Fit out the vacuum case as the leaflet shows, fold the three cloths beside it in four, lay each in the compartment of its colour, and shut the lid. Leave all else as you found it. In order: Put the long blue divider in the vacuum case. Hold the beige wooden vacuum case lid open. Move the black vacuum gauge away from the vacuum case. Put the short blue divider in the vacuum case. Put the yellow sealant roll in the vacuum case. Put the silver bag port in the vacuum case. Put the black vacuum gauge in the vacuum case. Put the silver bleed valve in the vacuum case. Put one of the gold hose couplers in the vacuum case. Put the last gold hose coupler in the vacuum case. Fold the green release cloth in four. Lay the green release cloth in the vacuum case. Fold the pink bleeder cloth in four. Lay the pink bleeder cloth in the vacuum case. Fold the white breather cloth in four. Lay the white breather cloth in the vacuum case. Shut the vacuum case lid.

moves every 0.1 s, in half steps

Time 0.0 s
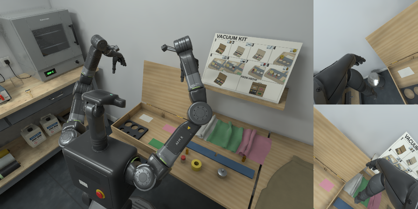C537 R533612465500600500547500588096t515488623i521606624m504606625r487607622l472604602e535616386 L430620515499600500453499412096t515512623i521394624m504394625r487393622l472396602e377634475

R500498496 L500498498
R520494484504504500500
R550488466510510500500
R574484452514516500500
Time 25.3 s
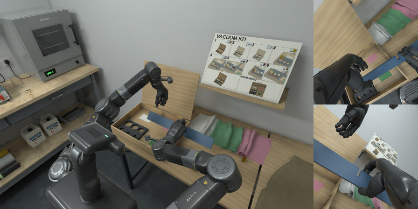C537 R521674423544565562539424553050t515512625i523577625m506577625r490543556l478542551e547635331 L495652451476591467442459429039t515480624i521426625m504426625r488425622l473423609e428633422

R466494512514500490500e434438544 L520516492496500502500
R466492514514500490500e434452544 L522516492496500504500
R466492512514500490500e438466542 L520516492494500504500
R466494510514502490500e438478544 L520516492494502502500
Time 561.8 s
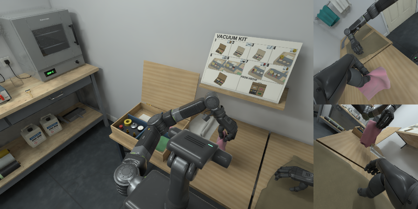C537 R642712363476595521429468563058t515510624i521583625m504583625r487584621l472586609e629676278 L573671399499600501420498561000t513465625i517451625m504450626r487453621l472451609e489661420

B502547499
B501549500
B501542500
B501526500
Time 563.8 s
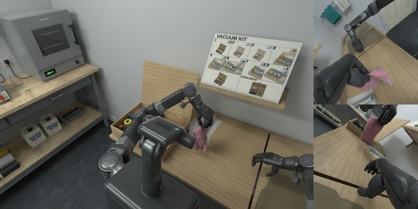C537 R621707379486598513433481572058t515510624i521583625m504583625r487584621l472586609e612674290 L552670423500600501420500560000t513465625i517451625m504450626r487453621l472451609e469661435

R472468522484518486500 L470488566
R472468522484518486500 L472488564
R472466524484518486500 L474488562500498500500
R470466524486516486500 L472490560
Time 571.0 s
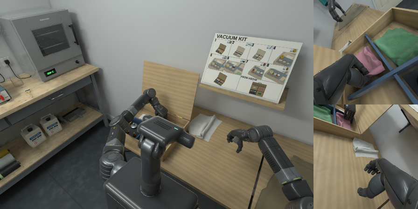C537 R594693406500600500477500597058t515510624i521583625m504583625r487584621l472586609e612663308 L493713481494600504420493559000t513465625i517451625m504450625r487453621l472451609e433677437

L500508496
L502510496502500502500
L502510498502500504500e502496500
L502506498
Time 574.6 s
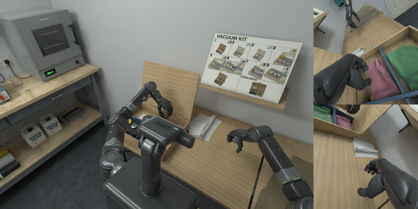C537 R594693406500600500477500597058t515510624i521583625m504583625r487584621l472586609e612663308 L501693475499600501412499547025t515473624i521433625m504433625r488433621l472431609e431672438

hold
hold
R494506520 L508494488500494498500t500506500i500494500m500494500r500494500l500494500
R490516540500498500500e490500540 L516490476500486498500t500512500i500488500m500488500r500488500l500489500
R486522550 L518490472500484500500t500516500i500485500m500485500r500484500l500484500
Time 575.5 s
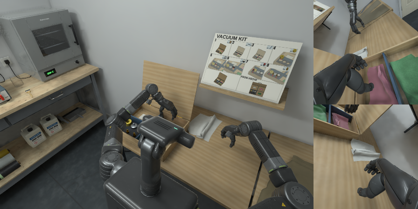C537 R590699422500600500475500597058t515510624i521583625m504583625r487584621l472586609e607664323 L506691468500600501405499532058t515489624i521417625m504417625r488416621l472414609e427673437

R488518550 L518486470500484500500
R488518548500498498500 L518488470500484500500
R486520550 L520488472500484498500
R486520548500498500500 L522492472500482500500
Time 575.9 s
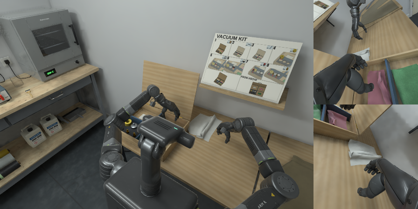C537 R588704433500600499474501596058t515510624i521583625m504583625r487584621l472586609e602666333 L510689462500600501402500521058t515490624i521417625m504417625r488416621l472414609e426673437

R486522546 L524496470500480500500
R488520546498500498500 L524498468500480500500
R488520546 L522498468500480500500
R486520546498500498500 L524496470500480500500
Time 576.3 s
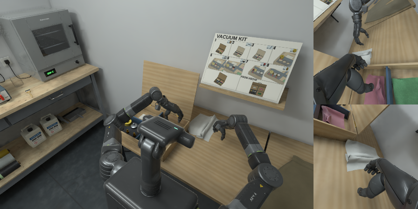C537 R585709443501600498473502596058t515510624i521583625m504583625r487584621l472586609e595667344 L515689456499600501400499506058t515490624i521417625m504417625r488416621l472414609e425673437

R488522546498500498500 L524498470500480500500
R488520548498500498500 L524498468500480498500
R490518544498500498500 L522498470500482498500
R492510526 L514496480500488500500
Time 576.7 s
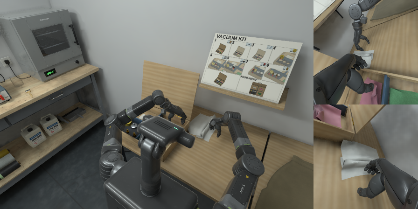C537 R583713452501600495473505596058t515510624i521583625m504583625r487584621l472586609e583668356 L519689451500600500400500493058t515490624i521417625m504417625r488416621l472414609e427673437

L506496492
hold
hold
hold
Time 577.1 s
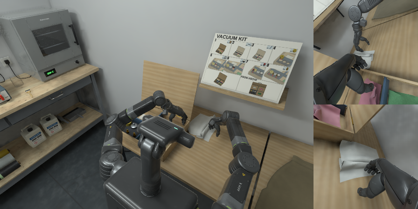C537 R582714454502600495473505596058t515510624i521583625m504583625r487584621l472586609e581668357 L521688450500600500401500490058t515490624i521417625m504417625r488416621l472414609e427673437

R498506498
R496512498
R496514496
R498514496
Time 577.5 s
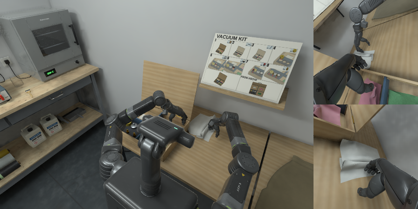C537 R582716455502600495473505596058t515510624i521583625m504583625r487584621l472586609e581669357 L521689450500600500401500490058t515490624i521417625m504417625r488416621l472414609e427673437

R500518496
R498518496
R500512496
R500502496500500500500
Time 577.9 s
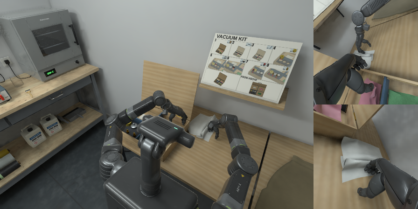C537 R582720454502600495473505596058t515510624i521583625m504583625r487584621l472586609e581671357 L521689450500600500401500490058t515490624i521417625m504417625r488416621l472414609e427673437

hold
hold
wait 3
R500500498
hold
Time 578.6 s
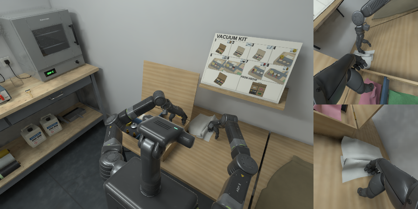C537 R582720455502600495473505596058t515510624i521583625m504583625r487584621l472586609e580671357 L521689450500600500401500490058t515490624i521417625m504417625r488416621l472414609e427673437

R500502496
R500502496
R500504496
hold
Rm500501500
hold
R500504494
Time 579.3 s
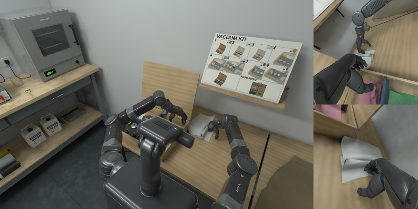C537 R582721455502600496473504596058t515510624i521583625m504583625r487584621l472586609e580671357 L520689450500600500401500490058t515490624i521417625m504417625r488416621l472414609e427673437

hold
Ri501501500
R506504488m500501501
R518504476
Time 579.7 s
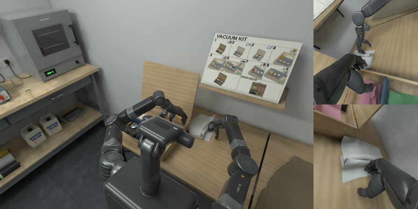C537 R582721454502600496473504596059t515510624i521584625m504584625r487584621l472586609e581671356 L520689450500600500401500490058t515490624i521417625m504417625r488416621l472414609e427673437

R528504466
R532504462
R530502462
R530502462m500499500
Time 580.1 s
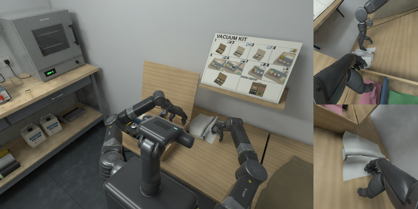C537 R587721448502600496473504596059t515510624i522584625m504585625r487584621l472586609e588673350 L521689450500600500401500490058t515490624i521417625m504417625r488416621l472414609e427673437

R530502462i499499500
R530502462m500498500
R530502462
R530502462
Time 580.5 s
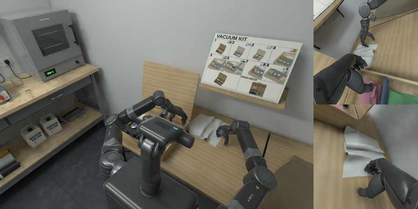C537 R594721441502600496473504596059t515510624i521584625m504584625r487584621l472586609e594674343 L521689450500600500401500490058t515490624i521417625m504417625r488416621l472414609e427673437

R530502464
R530502464
R530502464
R530502462m500499500
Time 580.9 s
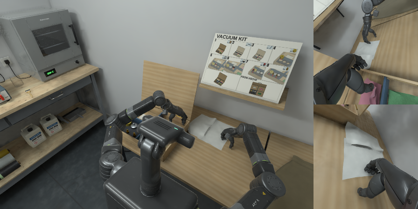C537 R599721434502600496473504596059t515510624i521584625m504584625r487584621l472586609e599675337 L521689450500600500401500490058t515490624i521417625m504417625r488416621l472414609e427673437

R530502462
R530502464
R528502464i501499500
R528502464
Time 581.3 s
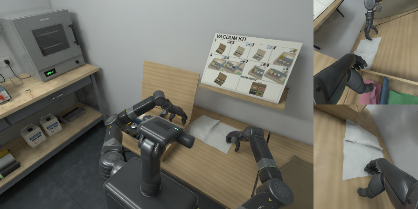C537 R605721428502600496473504596058t515510624i521584625m504583625r487584621l472586609e602676330 L521689450500600500401500490058t515490624i521417625m504417625r488416621l472414609e427673437

R530502464
R530502464
R530502464496500500500
R530502462
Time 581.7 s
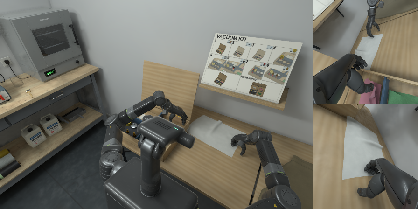C537 R611721421502600495473505596058t515510624i522584625m504583625r487584621l472586609e605676325 L521689450500600500401500490058t515490624i521417625m504417625r488416621l472414609e427673437

R528502464i499499500
R530502464i499499501
R530502464m500500501
R530502462
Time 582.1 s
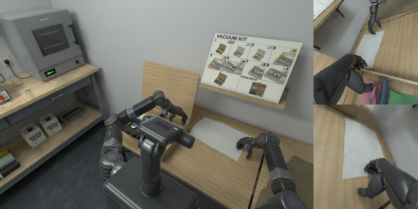C537 R617721414502600495473505596059t515510624i521584626m504583625r487584621l472586609e607677319 L521688450500600500401500490058t515490624i521417625m504417625r488416621l472414609e427673437

R530502462
R530502464
R522502472i500498499m500500499
R510502484
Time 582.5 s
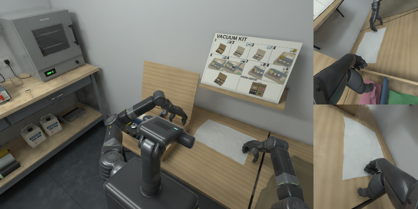C537 R623721408502600495473505596058t515510624i521583626m504584626r487584621l472586609e609677314 L521688450500600500401500490058t515490624i521417625m504417625r488416621l472414609e427673437

hold
R500502496
hold
R500500496 L502498498500498500500
R500492496 L518500496500492500500
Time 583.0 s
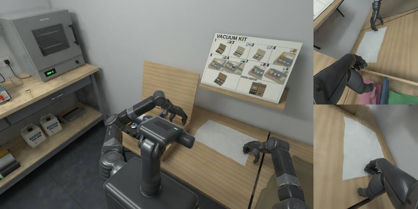C537 R623721407502600495473506596058t515510624i521583625m504584625r487584621l472586609e609677314 L521689450500600500401500489058t515490624i521417625m504417625r488416621l472414609e427673437

R500482498500502500500i500499500 L536500492500486500500
R500474498i500501500 L548500492500482500500
R498474498 L548502494502480500500e542492506
R498480504502510500500 L550508498502478500500
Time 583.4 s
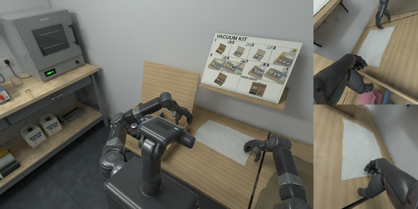C537 R623717407501600495474506597058t515510624i521583625m504584625r487584621l472586609e609675313 L531690448499600500403499476058t515490624i521417625m504417625r488416621l472414609e435673438

R498486510504522500500 L552512502500476498500
R498490512504528500500 L554512504500476498500
R498490512504530500500 L552512502502476500500
R498490512504530500500 L552512502502476500500
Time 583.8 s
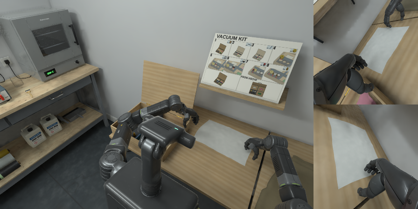C537 R624715410501600497495503600058t515510624i521583625m504584625r487584621l472586609e610675312 L542693449499600500409499459058t515490624i521417625m504417625r488416621l472414609e445673439

R500490512504528500500 L554514504500476500500
R498490512504528500500e502490500 L552514504500476500500
R498490512504530500500 L550516504502478500500
R498494514502532500500 L542522514502478498500
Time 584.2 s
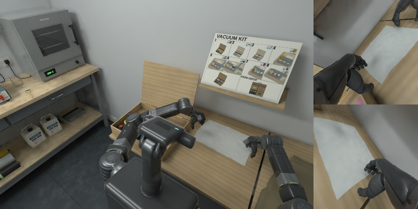C537 R624713413500600500516500599058t515510624i521583625m504584625r487584621l472586609e610673311 L554696451499600500417499445058t515490624i521417625m504417625r488416621l472414609e457673437

R494498518502534500500 L534528524502478498500
R492500522502536498500 L528532530500478498500
R494498522500538498500 L528532532502480498500
R494498522500538498500 L528532532502480498500
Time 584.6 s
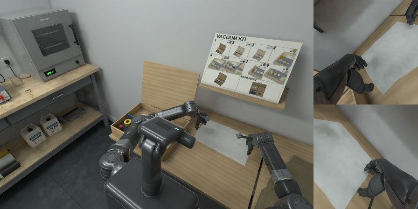C537 R623713417500600500541500591058t515510624i521583625m504584625r487584621l472586609e609673315 L560703457500600500426500432058t515490624i521417625m504417625r488416621l472414609e464675435

R494500522500538500500 L528534530502480500500
R494500522502536500500 L528532530502480500500
R496498520502534498500 L528532528502480498500e540500484
R498500514500522498500 L522530522500486498500
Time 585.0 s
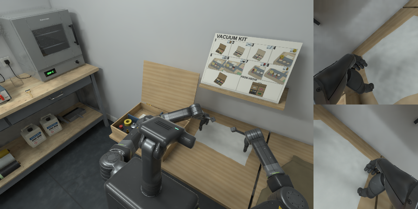C537 R623714422501600501562499578058t515510624i521583625m504584625r487584621l472586609e607673321 L567711463500600501437500423058t515490624i521417625m504417625r488416621l472414609e472676432

R498502508 L514524516
R500506504 L508524514
R500506504 L508520512
L502512508
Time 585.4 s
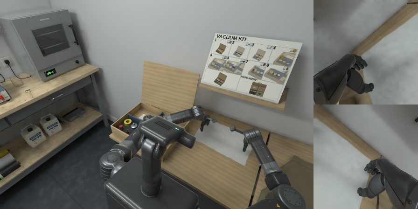C537 R623716423501600501563499577058t515510624i521583625m504584625r487584621l472586609e606673324 L569716466500600500437500422058t515490624i521417625m504417625r488416621l472414609e476677430

hold
hold
L498496498
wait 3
R496498500 L496496500
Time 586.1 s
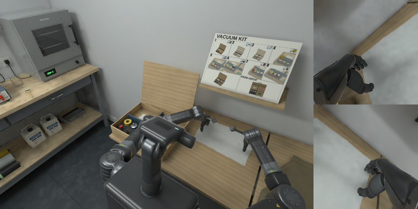C537 R623716423501600501563499577058t515510624i521583625m504584625r487584621l472586609e606674324 L569716466500600501437500422058t515490624i521417625m504417625r488416621l472414609e476677430

hold
hold
L498498500
hold
hold
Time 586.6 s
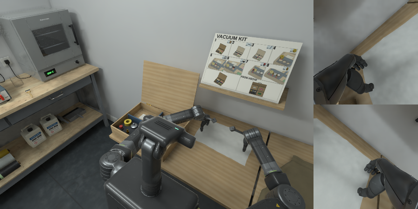C537 R623716423501600501563499577058t515510624i521583625m504584625r487584621l472586609e606674324 L569716467500600501437500422058t515490624i521417625m504417625r488416621l472414609e476677430

R498506500 L498508500
R498516500 L500516502
R498522500 L500522502
R500520500 L500520500
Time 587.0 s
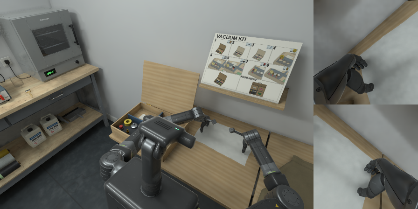C537 R623719423501600501563499578058t515510624i521583625m504584625r487584621l472586609e605675324 L569719467500600501437500422058t515490624i521417625m504417625r488416621l472414609e476679429

L498512498
R498502498
hold
hold
hold
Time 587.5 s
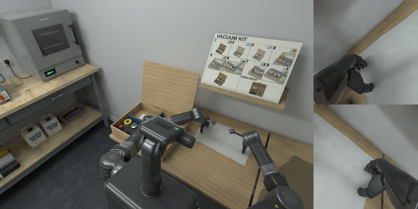C537 R623721423501600501563499577058t515510624i521583625m504584625r487584621l472586609e605676324 L569721467500600501437500422058t515490624i521417625m504417625r488416621l472414609e476679429

L498500500
R498502500 L498502498
R498504500 L498506498
R498506498 L498506498
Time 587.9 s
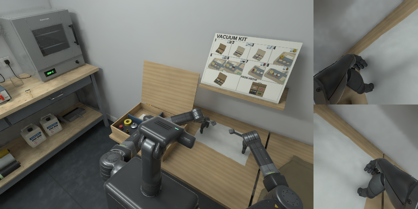C537 R623721423501600501563499577059t515510624i521583625m504584625r487584621l472586609e605676324 L569721467500600501437500422058t515490624i521417625m504417625r488416621l472414609e476680429

R498506498 L498506500
R498508498 L498508500
hold
L496510500
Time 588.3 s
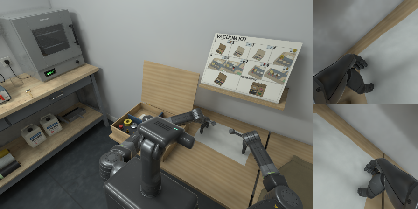C537 R623721423501600501563499578058t515510624i521583625m504584625r487584621l472586609e605676324 L569722467500600500437501422058t515490624i521417625m504417625r488416621l472414609e477680429

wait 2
R498508500500500500500
R498508500498500502500t500500501m500500501 L498508500500500502500t501499501
hold
R498506498 L496508500500498502500
